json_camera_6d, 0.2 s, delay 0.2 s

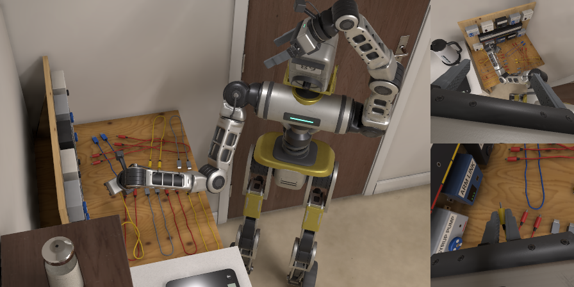R -349 139 2005, -48 16 87, 75 -44 49, 12. L 155 -238 1519, -76 34 55, 29 -58 76, 110. Base. Camera 1646, 5 -70 -71
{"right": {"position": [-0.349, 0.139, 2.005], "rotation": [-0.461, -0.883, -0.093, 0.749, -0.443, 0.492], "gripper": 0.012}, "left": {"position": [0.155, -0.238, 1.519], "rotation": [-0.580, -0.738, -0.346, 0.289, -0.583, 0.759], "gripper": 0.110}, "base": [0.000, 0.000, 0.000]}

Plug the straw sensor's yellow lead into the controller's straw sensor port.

{"right": {"position": [-0.353, 0.085, 2.009], "rotation": [-0.651, -0.687, -0.323, 0.361, -0.655, 0.664], "gripper": 0.000}, "left": {"position": [0.154, -0.238, 1.519], "rotation": [-0.580, -0.738, -0.346, 0.288, -0.583, 0.759], "gripper": 0.110}, "base": [0.000, 0.000, 0.000]}
